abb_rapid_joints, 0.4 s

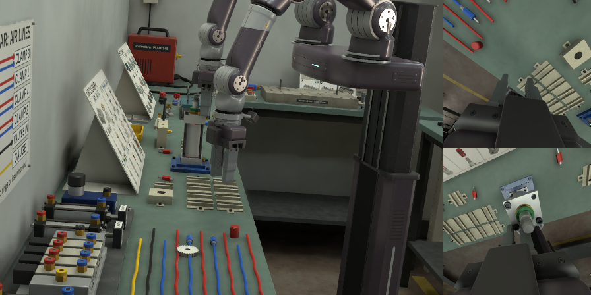R joints -16 32 39 90 0 18 36, 416 -87 183, 0 0 -100, -34 -94 0, 15. L joints 20 56 29 70 0 25 -1, 473 339 111, 0 0 -100, 34 -94 0, 39. Torso joints 925. Base. Camera 930 1868 543, -27 -93 -22, -96 26 9
T_ROB_R: MoveAbsJ [-15.9,32.2,38.7,90.3,0.2,18.5,35.8], vmax, fine, tool0;
T_ROB_R: g_MoveTo 15.5;
T_ROB_L: MoveAbsJ [20.1,55.8,29.2,70.3,0.4,24.7,-0.6], vmax, fine, tool0;
T_ROB_L: g_MoveTo 38.7;
Set_torso [925.1];
Set_base [0.0,0.0,0.0];

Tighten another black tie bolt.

T_ROB_R: MoveAbsJ [-16.3,32.2,38.6,90.3,-0.2,18.5,51.3], vmax, fine, tool0;
T_ROB_R: g_MoveTo 0.2;
T_ROB_L: MoveAbsJ [20.1,55.7,29.3,70.5,0.4,24.5,-0.6], vmax, fine, tool0;
Set_base [0.0,0.1,0.0];
